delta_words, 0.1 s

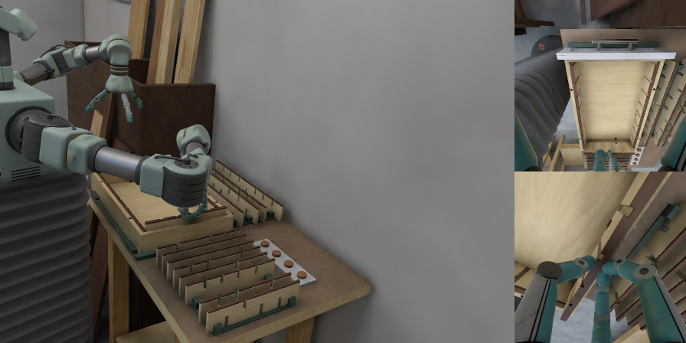R -138 623 1176, -1 100 3, 54 4 -84, 5, tips 0 -16 146, 7 6 143, -3 6 145. L -449 450 1556, 0 100 1, 44 -1 90, 142, tips 0 109 127, 95 -55 129, -95 -55 129. Base. Camera 715, 4 37 93, 99 -11 0

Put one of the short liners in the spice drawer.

R down 5 tipaway 0 open 14t500526485i479485481m525481476 L right 0t500500500i501499499m499499499 B500500500
